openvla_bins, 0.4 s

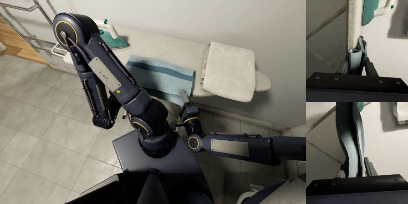R 133 -33 588, -20 -84 50, 2 -51 -86, 39. L -128 -106 625, 33 -81 49, 3 -51 -86, 39. Camera 1404, 0 -44 -90

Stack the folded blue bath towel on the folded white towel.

128 128 128 127 128 128 77 128 128 128 127 128 128 77
